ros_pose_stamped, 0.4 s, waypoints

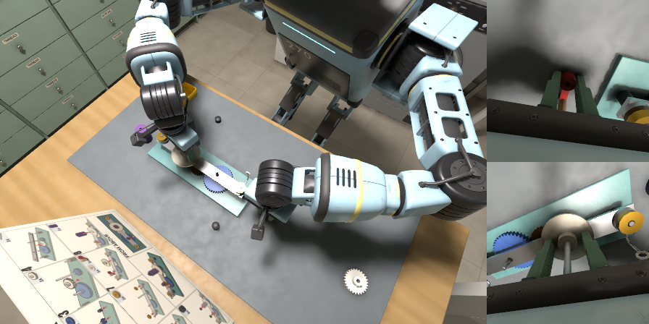R 584 -61 73, 0 0 -100, 0 -100 0, 44. L 544 207 23, 0 0 -100, 16 -99 0, 23. Base. Camera 713 291 676, -32 -32 -89, -70 72 0
right_pose: {position: {x: 0.5838, y: -0.0606, z: 0.0734}, orientation: {x: 1.000, y: -0.001, z: -0.001, w: 0.000}}
right_gripper: {position: 0.0435}
left_pose: {position: {x: 0.5441, y: 0.2074, z: 0.0229}, orientation: {x: -0.997, y: -0.079, z: 0.000, w: 0.000}}
left_gripper: {position: 0.0227}
base: {forward: 0.0000, left: 0.0000, turn_left: 0.000}

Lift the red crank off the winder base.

right_pose: {position: {x: 0.5843, y: -0.0606, z: 0.0727}, orientation: {x: 1.000, y: -0.001, z: 0.000, w: 0.000}}
right_gripper: {position: 0.0185}
left_pose: {position: {x: 0.5441, y: 0.2074, z: 0.0218}, orientation: {x: -0.997, y: -0.079, z: 0.001, w: 0.000}}
left_gripper: {position: 0.0417}
